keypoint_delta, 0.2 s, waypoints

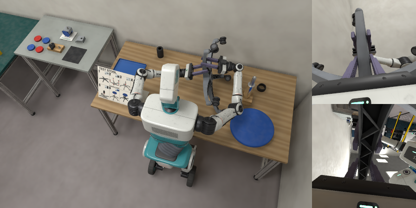R 209 1370 1118, -97 -19 16, -16 0 -99, 40. L 244 1445 1114, 88 -45 -16, -18 0 -98, 45. Base. Camera 1806, -8 87 50, 100 9 0

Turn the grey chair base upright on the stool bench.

R500496499498502493500502513 L499499498501500510498500490 B499500500
